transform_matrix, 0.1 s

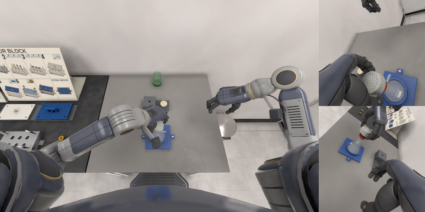R 365 -253 203, 0 0 -100, 17 98 0, 54, tips 15 12 124, 24 81 126, 6 81 125, -10 40 66, -22 39 59. L 314 7 160, -2 0 -100, -71 71 1, 57, tips 15 -10 124, 24 -82 125, 6 -82 125, -10 -41 58, -22 -41 53. Base. Head 0 60. Camera 99 -1 704, 50 0 -87, 0 -100 0
right matrix: -0.985 0.173 0.004 0.365 0.173 0.985 -0.003 -0.253 -0.005 -0.002 -1.000 0.203; gripper: 0.054; thumb: 0.015 0.012 0.124; index: 0.024 0.081 0.126; middle: 0.006 0.081 0.125; ring: -0.010 0.040 0.066; little: -0.022 0.039 0.059
left matrix: -0.706 -0.708 -0.017 0.314 -0.708 0.706 -0.004 0.007 0.015 0.009 -1.000 0.160; gripper: 0.057; thumb: 0.015 -0.010 0.124; index: 0.024 -0.082 0.125; middle: 0.006 -0.082 0.125; ring: -0.010 -0.041 0.058; little: -0.022 -0.041 0.053
base: 0.000 0.000 0.000
head: 0.000 1.047

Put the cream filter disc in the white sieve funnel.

right gripper: 0.055; index: 0.024 0.082 0.126; ring: -0.010 0.041 0.065; little: -0.021 0.039 0.059
left matrix: -0.707 -0.707 -0.017 0.314 -0.708 0.707 -0.005 0.008 0.015 0.009 -1.000 0.167; gripper: 0.069; thumb: 0.015 -0.004 0.124; index: 0.024 -0.089 0.125; middle: 0.006 -0.089 0.125; ring: -0.010 -0.040 0.064; little: -0.022 -0.040 0.056
